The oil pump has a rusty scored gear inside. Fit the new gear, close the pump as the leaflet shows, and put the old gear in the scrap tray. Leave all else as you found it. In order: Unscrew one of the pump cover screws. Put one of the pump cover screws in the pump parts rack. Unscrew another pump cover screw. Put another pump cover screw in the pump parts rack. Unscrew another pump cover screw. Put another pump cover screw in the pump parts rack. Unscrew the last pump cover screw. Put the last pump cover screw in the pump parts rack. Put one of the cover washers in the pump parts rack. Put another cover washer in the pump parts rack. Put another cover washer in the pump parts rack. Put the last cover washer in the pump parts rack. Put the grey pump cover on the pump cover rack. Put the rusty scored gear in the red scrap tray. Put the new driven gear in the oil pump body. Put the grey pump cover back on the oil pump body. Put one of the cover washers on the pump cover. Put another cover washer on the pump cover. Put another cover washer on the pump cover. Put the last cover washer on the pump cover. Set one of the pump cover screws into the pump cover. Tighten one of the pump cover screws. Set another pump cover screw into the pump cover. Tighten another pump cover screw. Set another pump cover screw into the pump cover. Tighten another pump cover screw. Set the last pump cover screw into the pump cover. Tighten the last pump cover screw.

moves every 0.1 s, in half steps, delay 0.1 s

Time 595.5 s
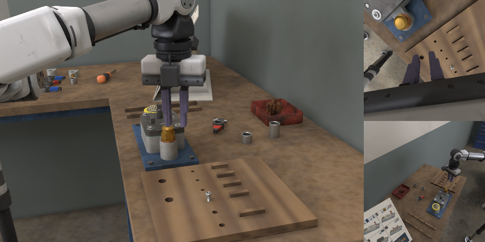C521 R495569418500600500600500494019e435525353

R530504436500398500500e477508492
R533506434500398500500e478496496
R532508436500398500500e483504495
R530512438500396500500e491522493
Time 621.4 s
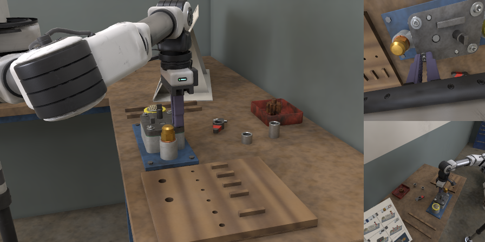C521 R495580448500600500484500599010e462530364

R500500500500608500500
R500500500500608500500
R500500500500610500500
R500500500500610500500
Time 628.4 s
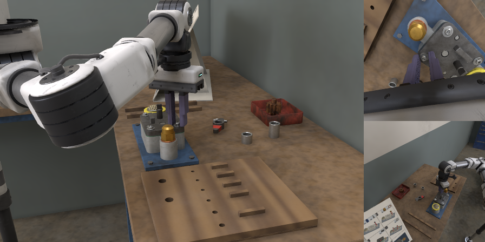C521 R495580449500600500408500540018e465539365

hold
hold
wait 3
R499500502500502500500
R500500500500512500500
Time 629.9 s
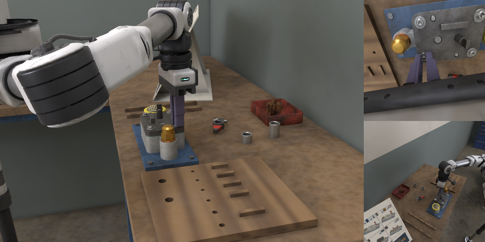C521 R495580448500600500474500597010e462531364

R500498500500610500500e487452503
R500500500500610500500e484450504
R500500500500610500500
R501500498500610500500
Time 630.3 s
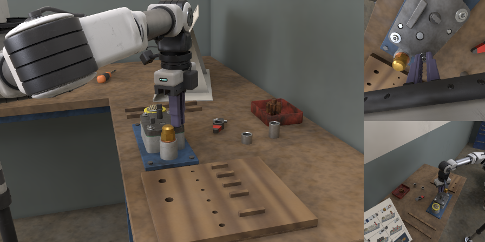C521 R494580448500600500559500581010e459520365

R501500498500610500500e493478504
R501500498500608500500e498494501
R501500498500608500500e502506499
R501500498500610500500e502504501
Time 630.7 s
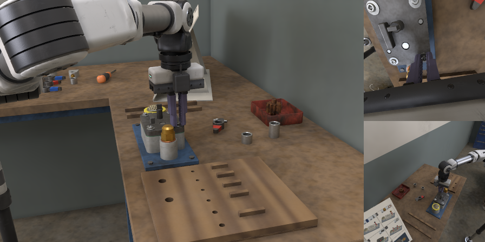C521 R494580448500600500597500524010e458517366

R500500500500610500500e499494502
R498500499500610500500e499500502
R498500499500610500500e500502500
R498500499500608500500e502510499
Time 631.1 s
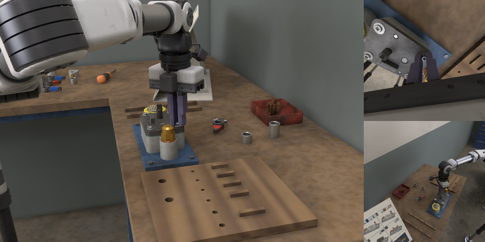C521 R494580449500600500584500446010e458517366

R498500499500608500500e499494502
R498500499499610502500e502504501
R499500498499610502500e499496502
R498500499500610500500e500502500
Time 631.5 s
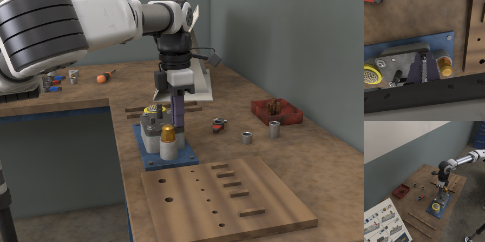C521 R494580449500600500520500402010e458517366

R498500499500610500500e500498500
R498500499500608500500e502506499
R498500499500606500500e502504501
R498500499500598500500e497490503
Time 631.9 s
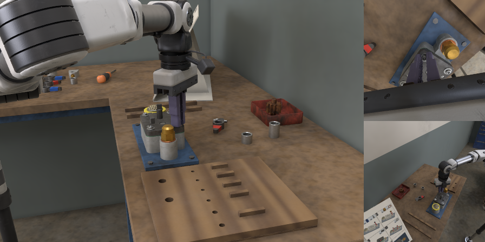C521 R495580449501600500444500417010e458517366

R498500499499586502500e498494501
R498500499500564500500e504512499
R500500500500542500500e505514497
R500500500500520500500
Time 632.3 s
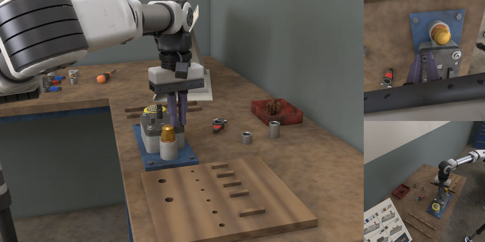C521 R495580449501600500406500465010e458517366

hold
hold
R500500500500500500514
R500500500500500500508
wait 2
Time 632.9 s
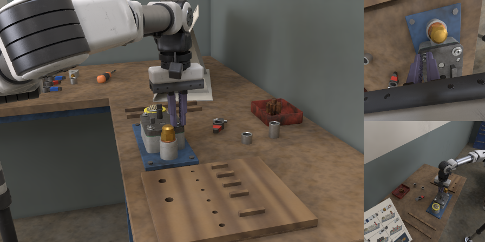C521 R495580449500600500404500474010e458518366

hold
hold
R500500500500498500500
R500500500500488500500
R500500500500476500500
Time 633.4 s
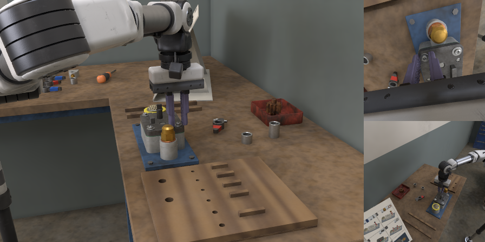C521 R495580449500600500404500473018e458518366

R500500500500454500500
R500500500500432500500
R500500500500412500500
R500502500500400500500e514542496
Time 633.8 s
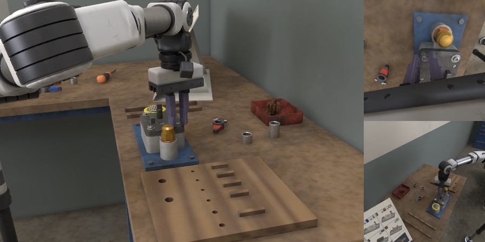C521 R495580449500600500417500444018e459521365

R500502500500392500500e515546498
R498500499500390500500e513542499
R498500499500390500500e512540501
R500500500498392499500e512538501
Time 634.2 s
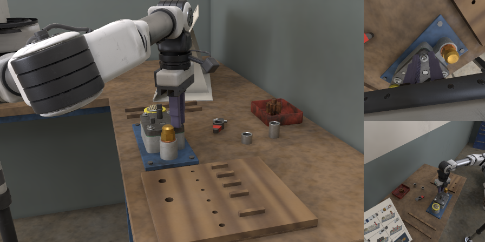C521 R494580449500600501479501402018e462530364

R500500500500392500500e510528503
R500500500500390500500e500498500
R500500500500390500500e500496500
R500502500500392500500e502508501
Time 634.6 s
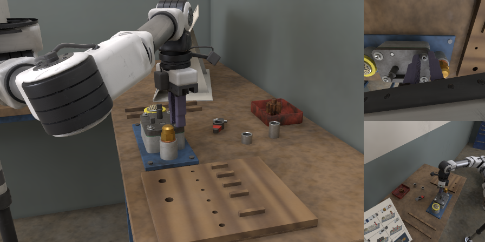C521 R494580449500600500555500417018e463534364

R502500501500392500500e498496499
R500500500500390500500
R500500500500390500500e500496500
R502500501500390500500e498492499
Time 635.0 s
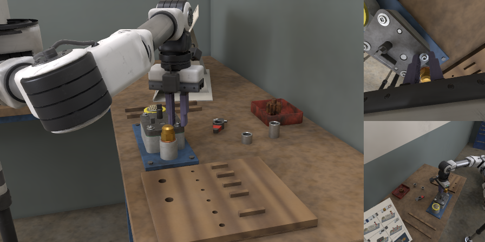C521 R494580448500600500598500482018e464535365

R501500498500392500500e500504500
R500500500500392500500e500504500
R500500500500390500500e498494499
R500500500500390500500e502506501
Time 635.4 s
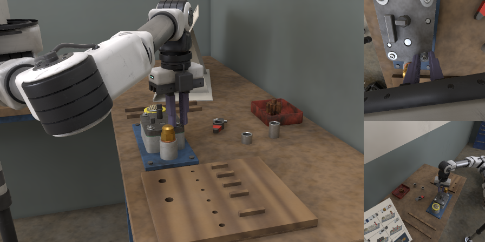C521 R494580448500600500582500557018e464535365

R500500500500390500500e498494499
R500502500500390500500e498494499
R498500499500392500500e504510501
R498500499500392500500e500500500
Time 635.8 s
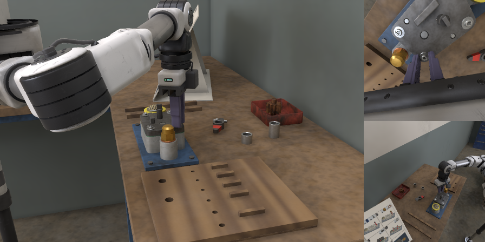C521 R495580448500600500505500600018e464535364

R500502500500390500500e498496499
R500500500500392500500
R500500500500402500500
R500500500500416500500
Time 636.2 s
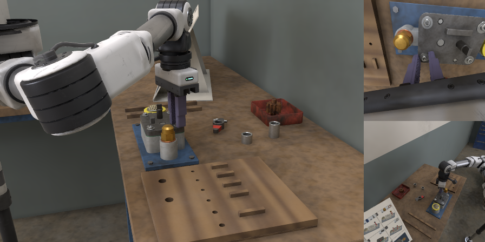C521 R495580448500600500433500574018e464538365

R500500500498436499500
R499500502500458500500
R500500500500480500500
R500500500500494500500
